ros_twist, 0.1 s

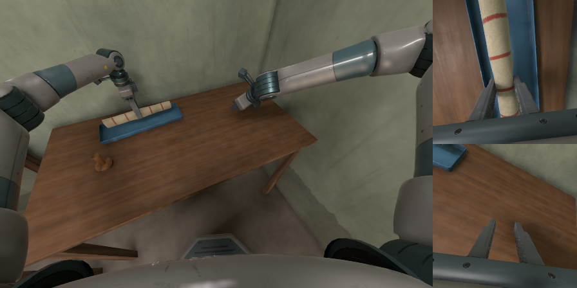R 712 -135 939, 63 23 -74, 53 -82 21, 39. L 756 355 877, 0 0 -100, 91 41 0, 35. Base. Camera 132 -4 1376, 62 -4 -78, -6 -100 0

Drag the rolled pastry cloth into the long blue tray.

right_twist: {linear: {x: 0.000, y: 0.000, z: 0.000}, angular: {x: 0.00, y: 0.00, z: 0.00}}
right_gripper: {position: 0.039}
left_twist: {linear: {x: 0.017, y: 0.003, z: -0.115}, angular: {x: 0.00, y: 0.00, z: 0.00}}
left_gripper: {position: 0.025}
cmd_vel: {linear: {x: 0.000, y: 0.000}, angular: {z: 0.00}}
